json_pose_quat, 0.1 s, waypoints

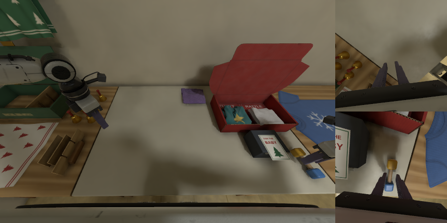R 296 -622 44, 1 -18 -98, 7 -98 18, 34. L 425 286 142, 0 0 -100, -65 -76 0, 28. Base. Head 0 50. Camera 147 0 551, 64 0 -77, 0 -100 0
{"right": {"position": [0.296, -0.622, 0.044], "rotation": [0.088, 0.995, 0.035, 0.001], "gripper": 0.034}, "left": {"position": [0.425, 0.286, 0.142], "rotation": [0.000, -0.938, 0.346, 0.002], "gripper": 0.028}, "base": [0.000, 0.000, 0.000], "head": [-0.001, 0.871]}

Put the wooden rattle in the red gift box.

{"right": {"position": [0.295, -0.623, 0.038], "rotation": [0.095, 0.995, 0.039, 0.004], "gripper": 0.037}, "left": {"position": [0.424, 0.286, 0.142]}, "head": [-0.002, 0.870]}
